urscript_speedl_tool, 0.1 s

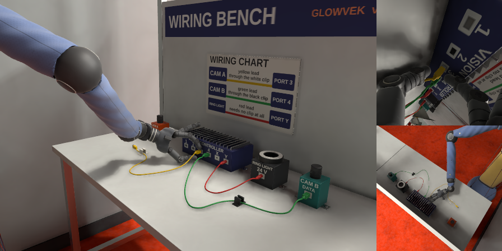R 29 473 1236, 91 41 11, 29 -79 54, 80, tips 0 -29 179, 15 127 155, -15 21 179. Base. Camera 518, 0 28 96, 100 -1 0

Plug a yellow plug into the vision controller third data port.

speedl(in_tool([-0.010, -0.007, -0.022, 0.00, 0.00, 0.00]), a=5)
rq_move(128)
set_thumb([0.000, 0.000, 0.000])
set_index([0.000, 0.000, 0.000])
set_middle([0.000, 0.021, 0.007])
set_base([0.000, 0.000, 0.00])
